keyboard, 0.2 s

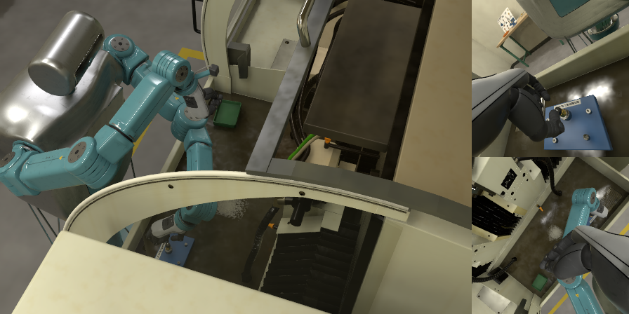R -47 1196 1108, 48 50 72, -6 84 -54, 0, tips 14 49 121, 21 45 123, 7 49 124. L -198 1596 911, 0 100 0, 99 0 11, 12, tips 18 -29 106, 17 -68 108, 7 -44 70. Base. Camera 1666, 0 79 61, 100 0 0

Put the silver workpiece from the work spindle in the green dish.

L> d11 r27 w9 x1 index 0 1 0
